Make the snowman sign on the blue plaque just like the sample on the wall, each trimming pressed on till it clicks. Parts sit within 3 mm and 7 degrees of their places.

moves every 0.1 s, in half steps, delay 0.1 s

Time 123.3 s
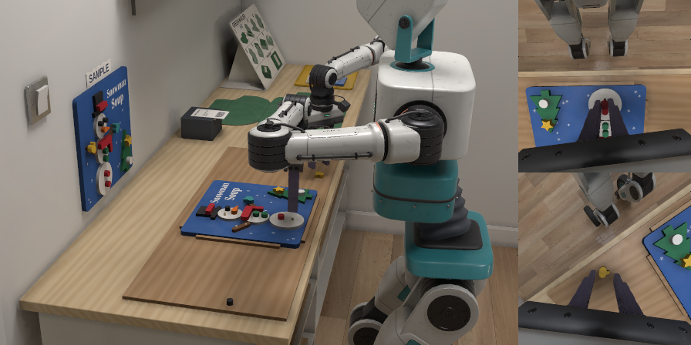C524 R549713753500600500417500444041e602638806 L527709674500600500491500400017e510639601

R499534501 L501526499500500500492
R501534501 L500526500500500500492
R500526500 L499518499500500500492
R500518500 L500514500
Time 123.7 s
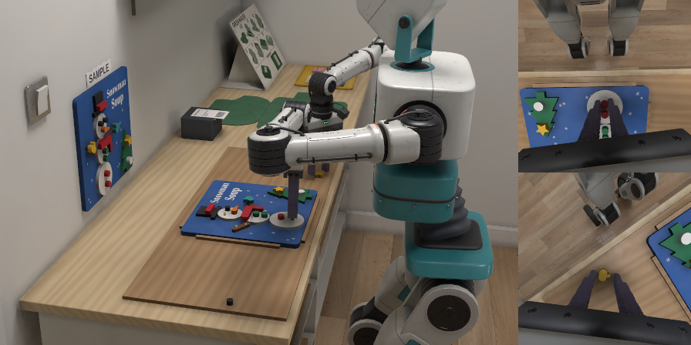C524 R549719753500600500417500445041e602639806 L527714674500600500491500400017e510641601

R500510500 L500512500
R500504500
L500502500
hold
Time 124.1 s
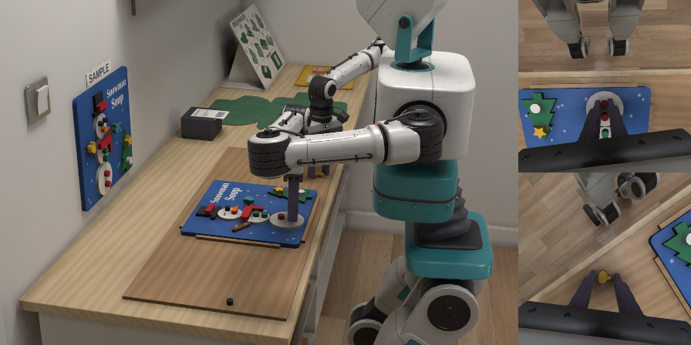C524 R549721753500600500417500445041e601640806 L527716674500600500491500400017e510642601

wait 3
L500506500
L500512500
hold
L500510500
